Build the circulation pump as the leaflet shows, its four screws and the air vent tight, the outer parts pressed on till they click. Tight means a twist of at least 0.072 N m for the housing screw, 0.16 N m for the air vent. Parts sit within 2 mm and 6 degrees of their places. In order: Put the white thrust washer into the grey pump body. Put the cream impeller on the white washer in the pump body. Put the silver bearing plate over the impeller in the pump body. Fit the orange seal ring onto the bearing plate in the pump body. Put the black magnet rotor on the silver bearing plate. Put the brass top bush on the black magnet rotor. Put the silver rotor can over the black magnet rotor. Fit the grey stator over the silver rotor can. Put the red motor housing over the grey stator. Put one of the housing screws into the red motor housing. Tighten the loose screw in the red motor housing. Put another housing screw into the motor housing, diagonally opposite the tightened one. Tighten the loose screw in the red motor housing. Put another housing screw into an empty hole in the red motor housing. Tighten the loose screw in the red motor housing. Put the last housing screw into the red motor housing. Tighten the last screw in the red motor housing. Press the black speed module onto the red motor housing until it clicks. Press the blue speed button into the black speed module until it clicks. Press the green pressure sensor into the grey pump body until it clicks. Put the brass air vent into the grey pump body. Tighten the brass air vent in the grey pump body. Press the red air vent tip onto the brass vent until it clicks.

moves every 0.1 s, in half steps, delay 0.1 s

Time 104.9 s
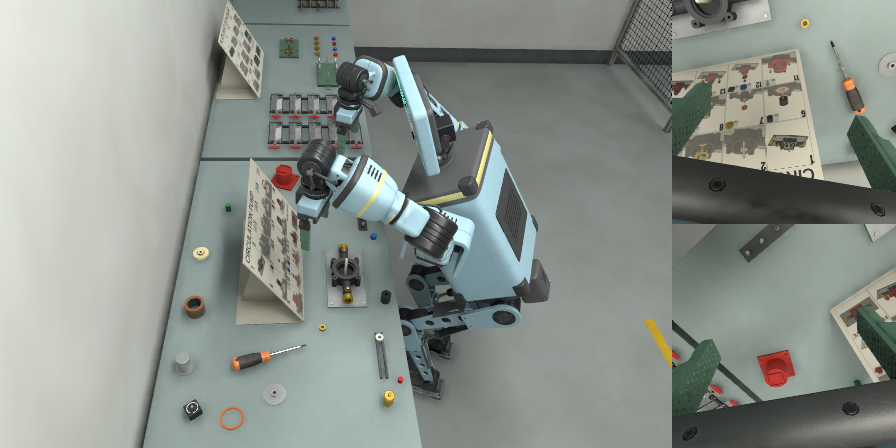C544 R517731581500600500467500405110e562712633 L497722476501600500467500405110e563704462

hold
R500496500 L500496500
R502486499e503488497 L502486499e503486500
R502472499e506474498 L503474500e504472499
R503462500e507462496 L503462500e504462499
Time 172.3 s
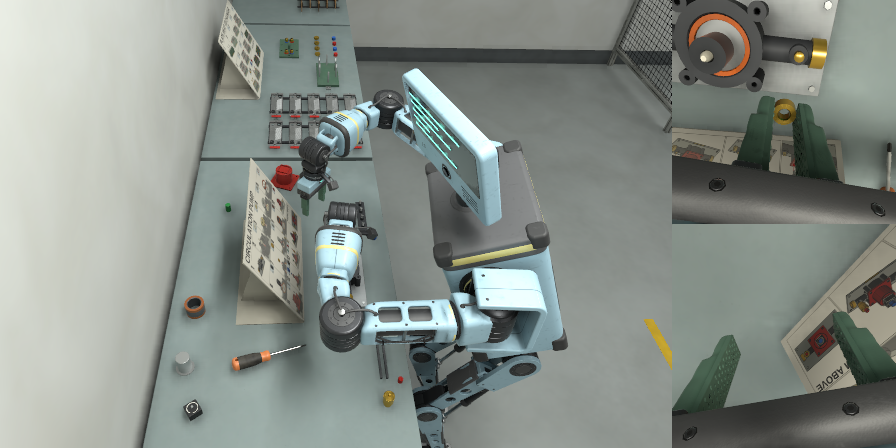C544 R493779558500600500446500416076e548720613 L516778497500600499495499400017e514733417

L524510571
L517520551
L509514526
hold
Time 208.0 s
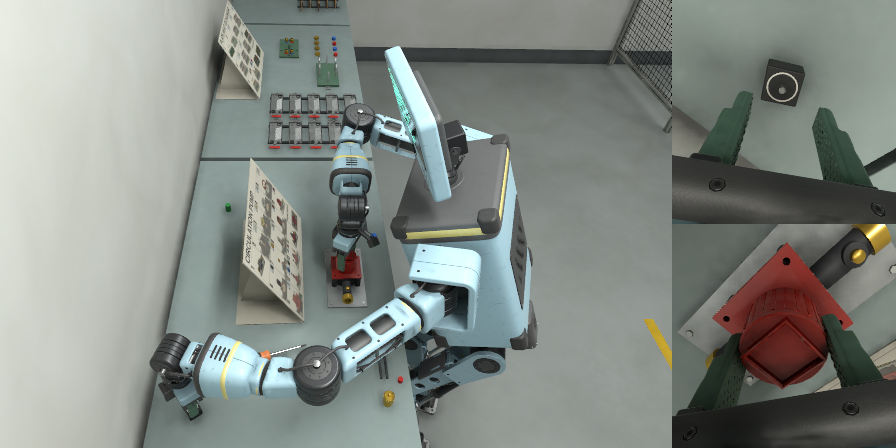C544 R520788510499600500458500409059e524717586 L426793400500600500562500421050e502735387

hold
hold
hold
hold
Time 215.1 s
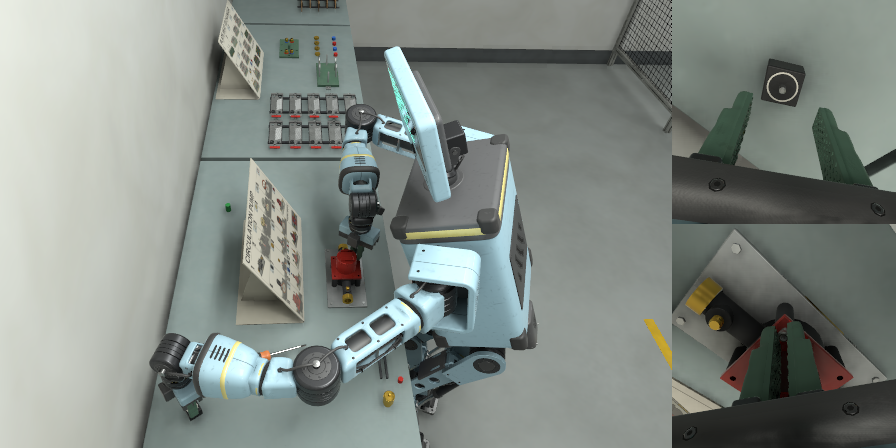C544 R528792519499600501588501452008e527723595 L425793400500600500562500421050e502735387

hold
hold
R498502501487500509500
R498500501475508517500
R498500501479546510500
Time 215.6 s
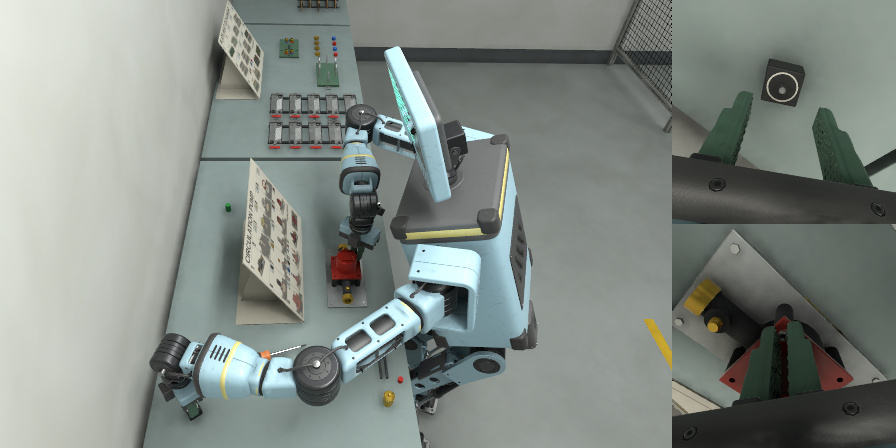C544 R528793519497600498588502452008e528724597 L425793399500600500562500421050e502735387

R498500501487586498500e506514513
R498500501491604489500
R498500501491606489500
R498500501491608489500
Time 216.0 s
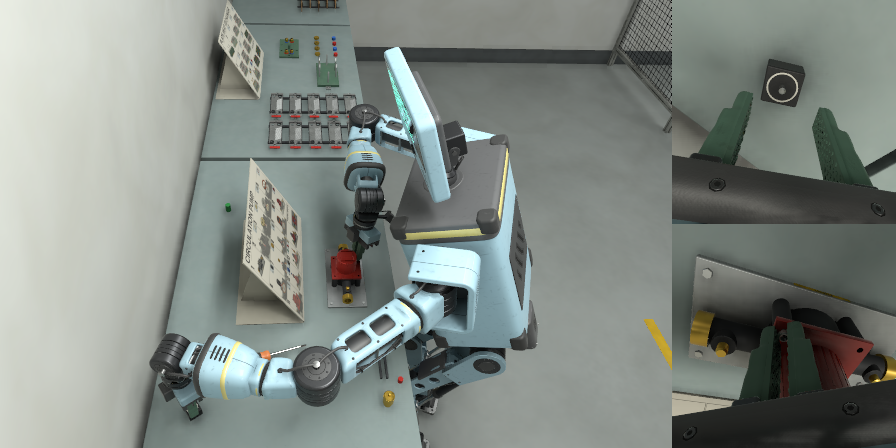C544 R528793519491599490551496414008e530728602 L425793399500600500562500421050e502736387

R500500500490608488500
R500500500488606489500e504518505
R500500500488606489500
R500500500488606489500
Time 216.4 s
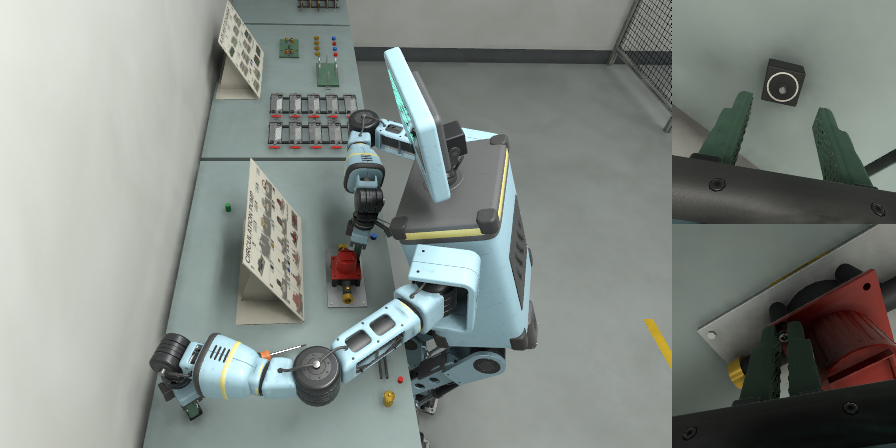C544 R528793519491599490471488405008e531732602 L425793400500600500562500421050e502736387

R500500500490608488500
R500500500490608488500
R500500500489606491500
R500500500489606491500e504518499
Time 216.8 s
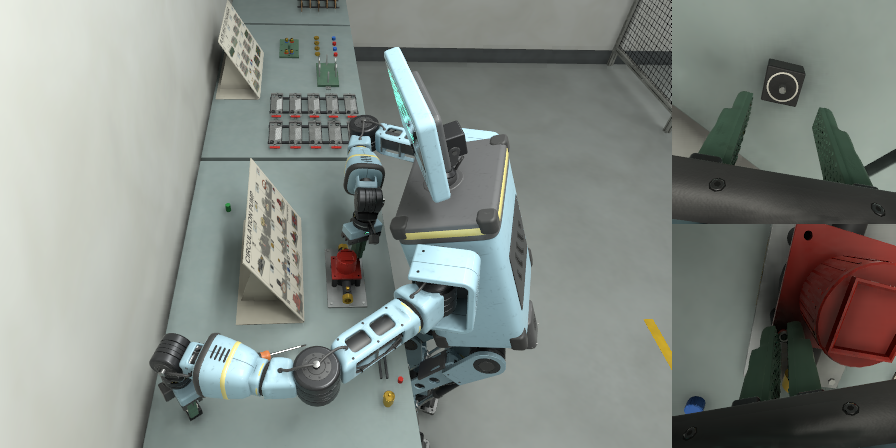C544 R528793519492599489410488457008e532738603 L425793400500600500562500421050e502736387

R499500498490608488500
R499500498490608488500
R497500500491606489500
R497500500491606489500
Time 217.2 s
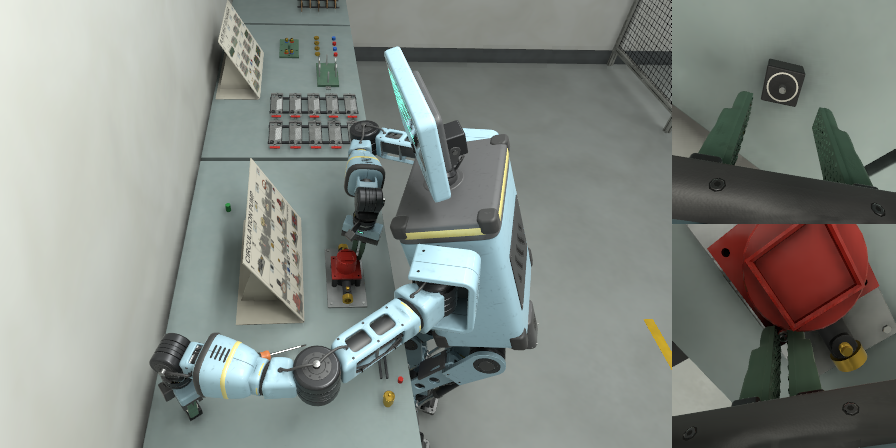C544 R528793519492599489404495527008e533743603 L426792400500600500562500421050e502736387

R497502500489608491500
R497502500489608491500e506524498
R497502500491600489500
R497502500495562494500
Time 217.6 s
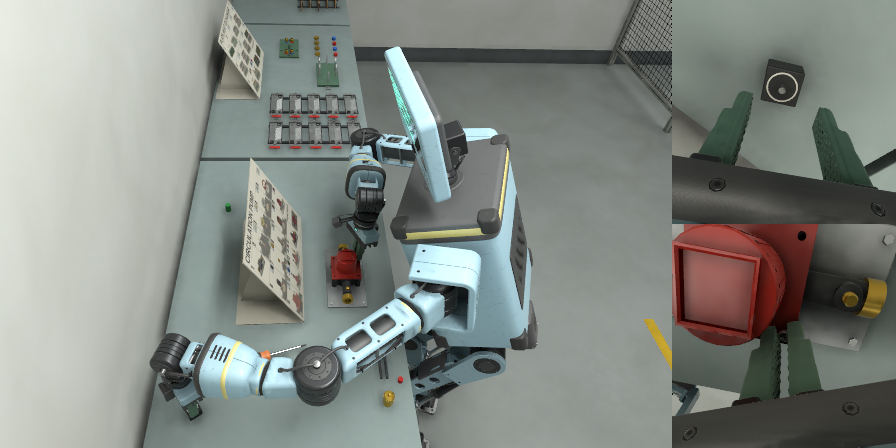C544 R528793519491599489463507593008e534749602 L426792400500600500562500421050e502736387

R497500500499522498505
R497494500497504503500
R498490501494492505500
R503492503499454508500
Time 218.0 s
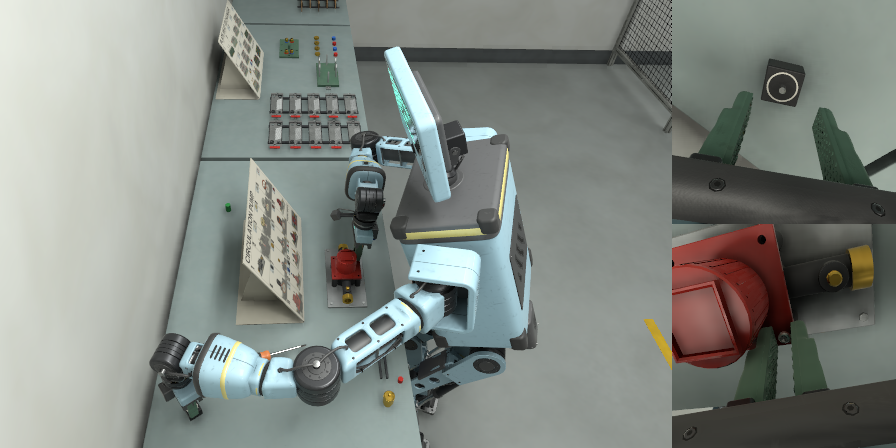C544 R528792519490599489491510599013e534751602 L425793400500600500562500421050e502736387

R505496503508414512500
R503500503512396514500
R500500500515394514500e493466504
R500500500512394514500
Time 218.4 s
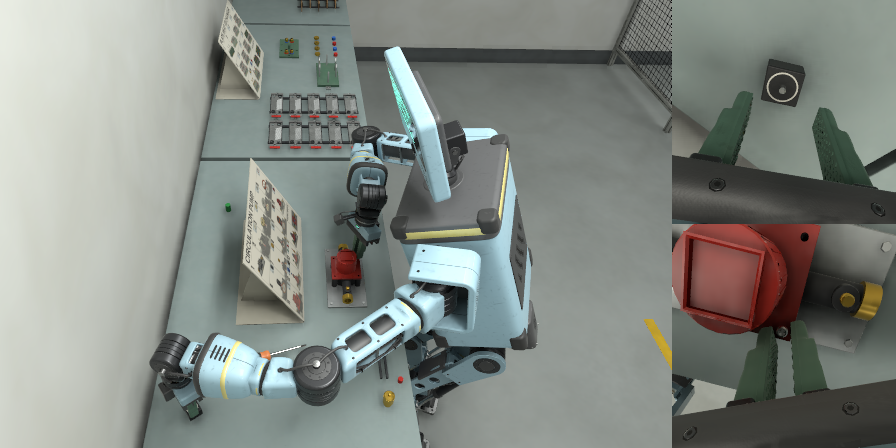C544 R528791520489598486440504580013e534747604 L425793400500600500562500421050e502736387

R500500500512394514500
R500500500512394514500
R500500500512394514500e494470500
R500500500512394514500
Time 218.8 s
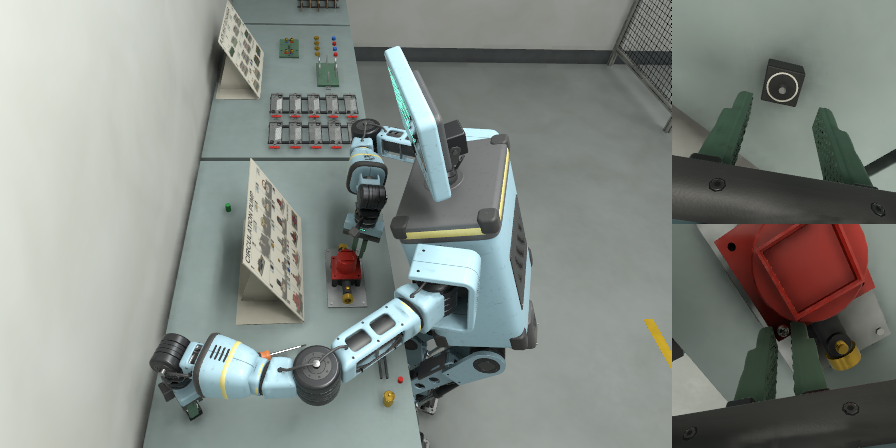C544 R528791520489598487401490512013e533741605 L425793400500600500562500421050e502735387

R500500500512396514500
R500498500512396514500
R500500500513394512500e495470497
R500500500513394512500
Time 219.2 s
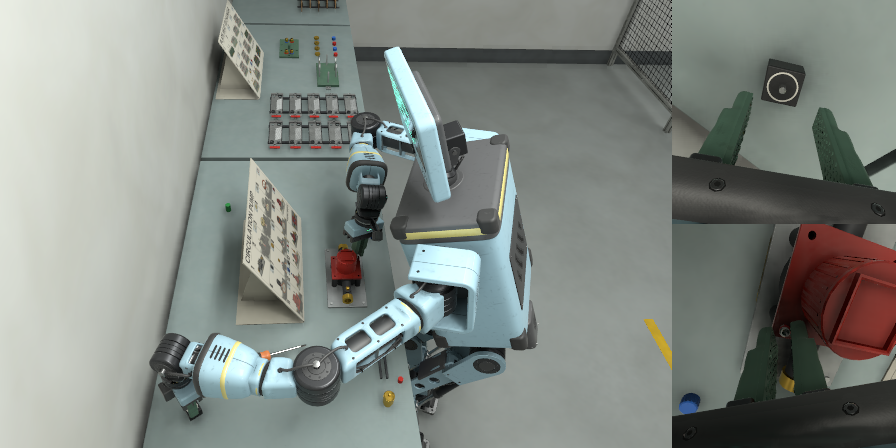C544 R528791520489598487424483437013e532736605 L425793400500600500562500421050e502736387

R499500498512394514500
R500500500512394514500
R500500500512396514500e499474498
R500498500512394514500
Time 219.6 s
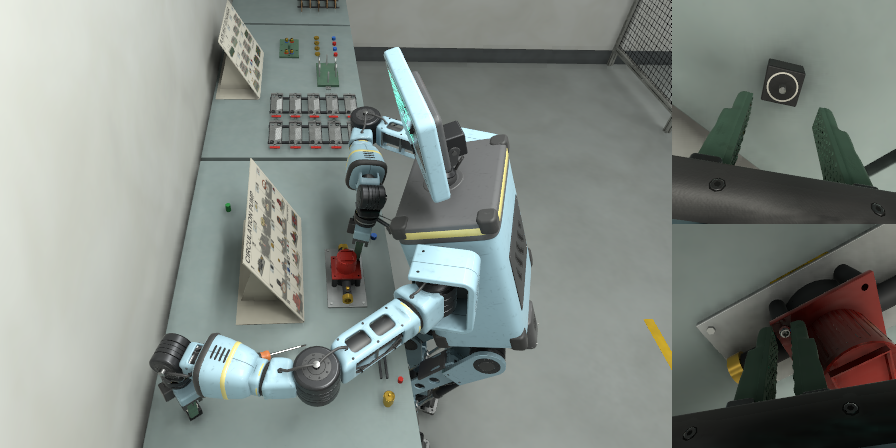C544 R528792520489599487496486401013e532730604 L425793400500600500562500421050e502736387

R500498500512394514500
R500500500512394514500
R500500500513394515500e498474494
R499500498513394515500
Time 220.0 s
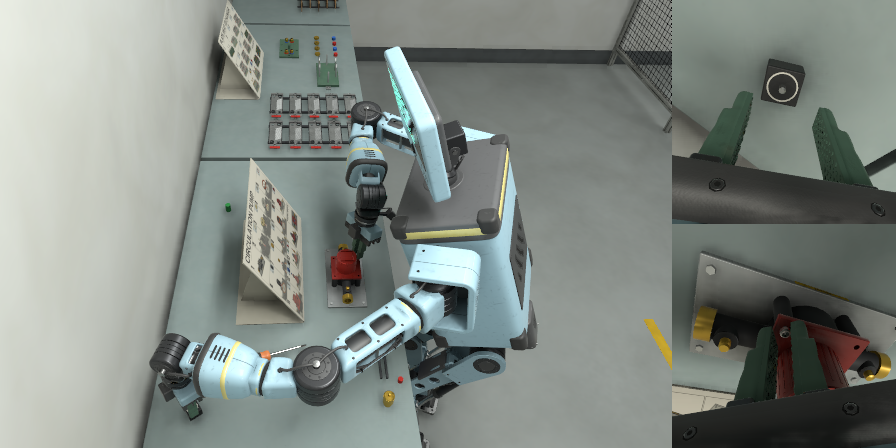C544 R528791520489598487569498428013e532725604 L425793400500600500562500421050e502736387

R496500495510402512500
R497500497507440508500
R500500500503480503500
hold
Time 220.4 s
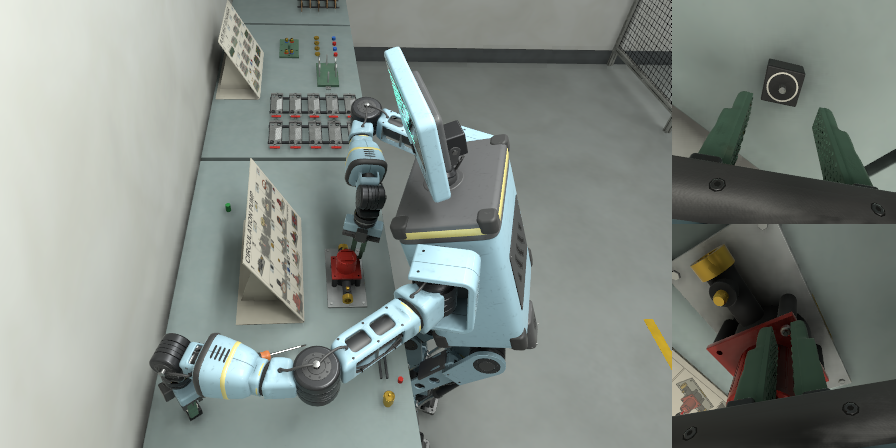C544 R528791519489598487599510486013e531721603 L425793400500600500562500421050e502736387

R500500500
hold
R500506500503500497500
R500510500506500495487
R502508499
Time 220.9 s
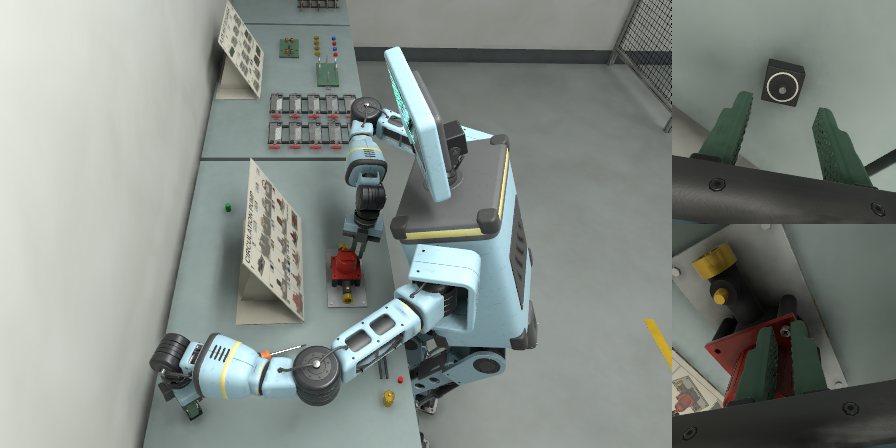C544 R528792519489599488599509488013e531721602 L425793400500600500562500421050e502736387

hold
hold
R500502500499508498500
R500504500496544495500
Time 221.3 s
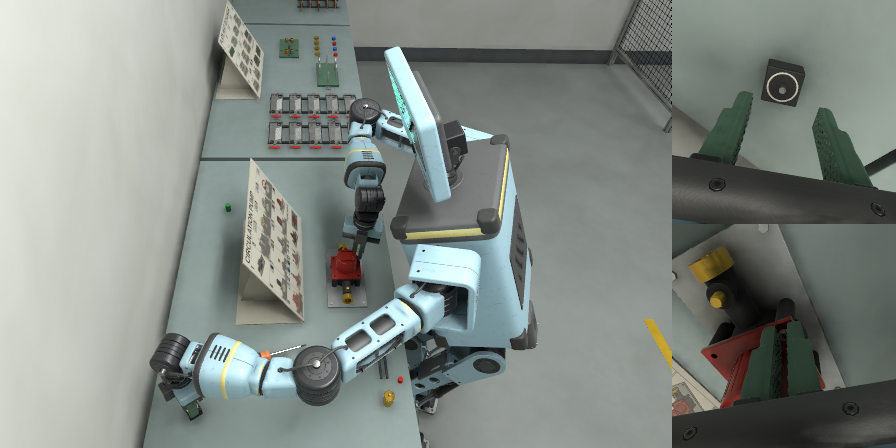C544 R528793519491599490599508488007e530722601 L425793400500600500562500421050e502736387

R500504500493584492500e499512498
R500504500491604489500
R500504500488608489500
R500504500488606489500
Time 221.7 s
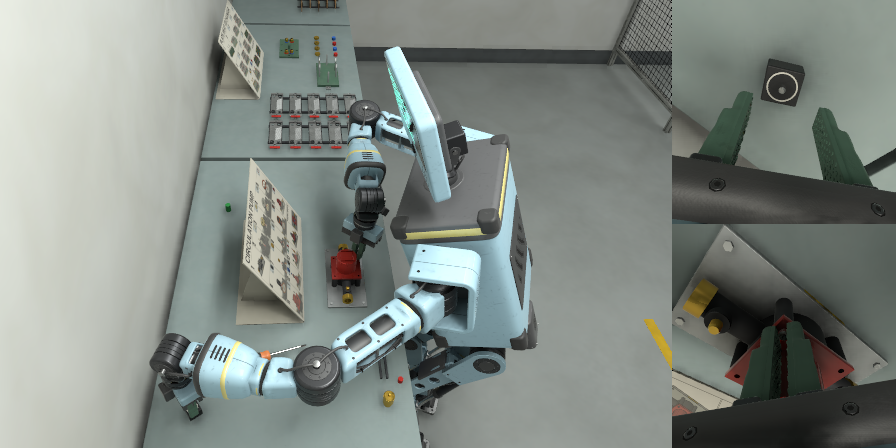C544 R528793519491599490579501439007e530724601 L426793400500600500562500421050e502735387

R500504500490606488500e501518504
R500504500490608488500
R500504500490608488500
R500504500488608489500
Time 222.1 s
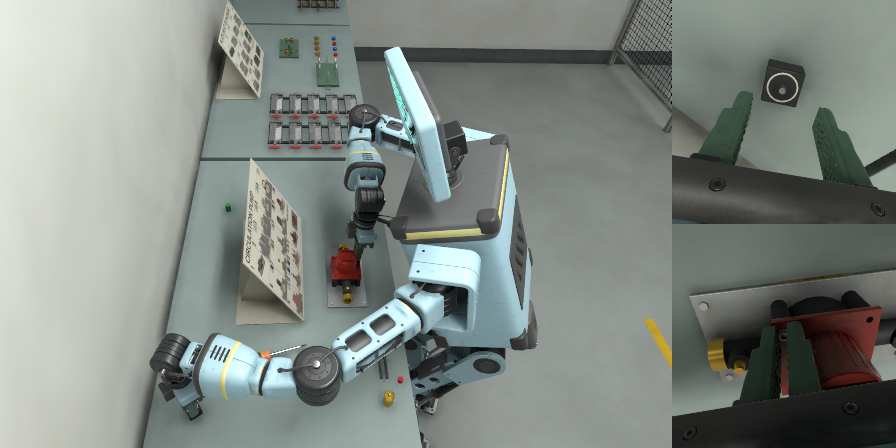C544 R528793519491599490511491401007e530728602 L426793400500600500562500421050e502736387

R500504500488608489500
R500504500488608489500e504522505
R500504500488608489500
R500504500490606488500
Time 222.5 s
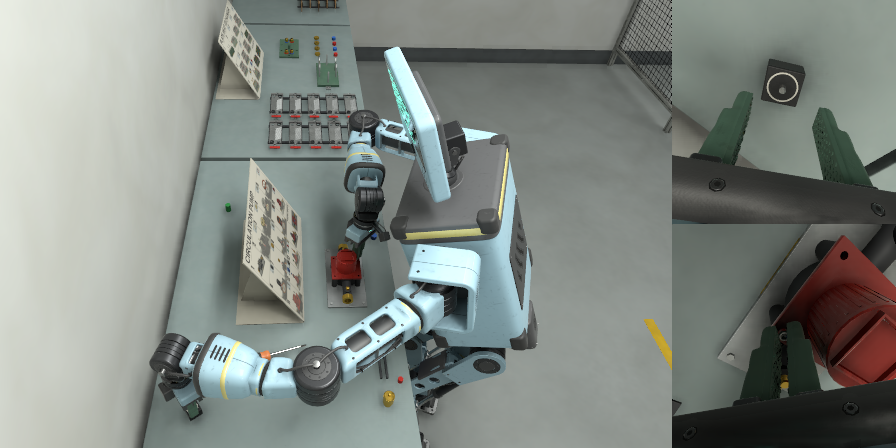C544 R528793519491599490435486425007e531733602 L425793400500600500562500421050e502736387

R500504500491606489500
R500504500491608489500
R500504500489608491500
R500504500488608489500e507524502
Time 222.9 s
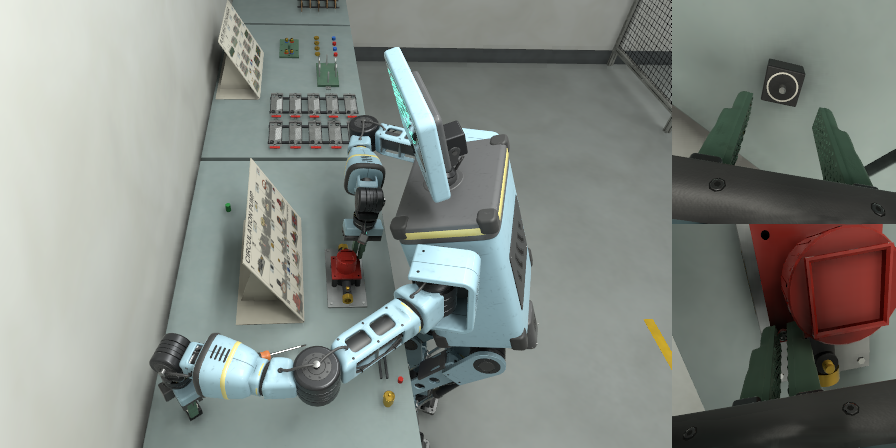C544 R528793519491599490402490486007e531738603 L425793400500600500562500421050e502736387

R500504500490608488500
R500504500490606488500
R500504500491608489500
R498504501491608489500
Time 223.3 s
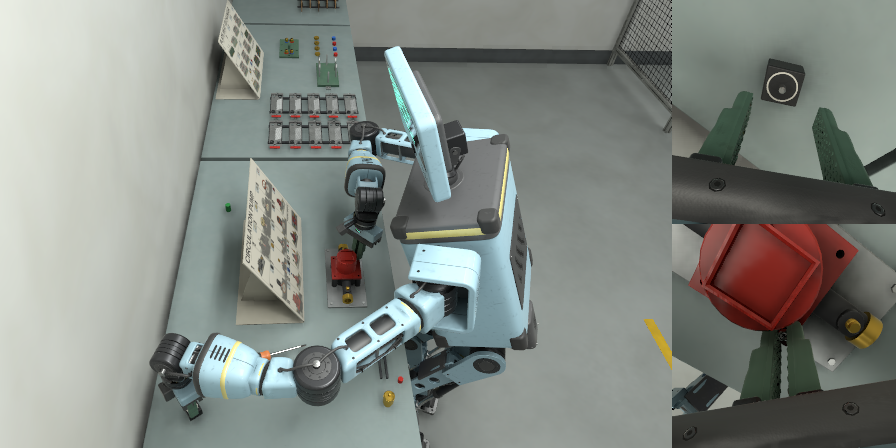C544 R528793519491599489428501570007e533744603 L425793400500600500562500421050e502735387

R498504501491600489500e504524499
R498504501493562492500
R498504501496522498510
R498498501496506501505
